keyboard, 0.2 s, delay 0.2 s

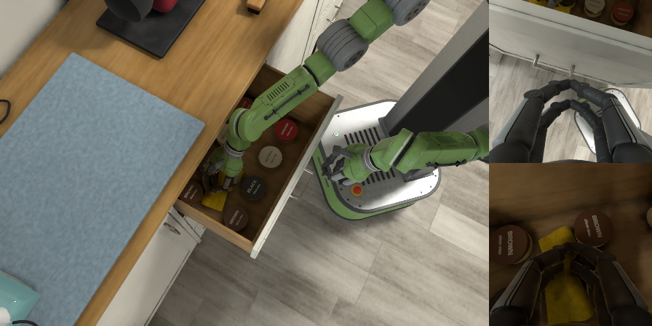R -81 1129 288, -38 81 -45, -77 0 64, 0, tips 18 -4 148, 18 7 148, -18 5 147, -18 -16 146. L 242 987 299, -40 91 11, 26 0 97, 0, tips 18 4 146, 18 -5 146, -18 -5 146, -18 5 146. Camera 1760, 1 95 31, 100 -1 0

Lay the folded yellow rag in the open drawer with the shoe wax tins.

R> d1 r6 s1
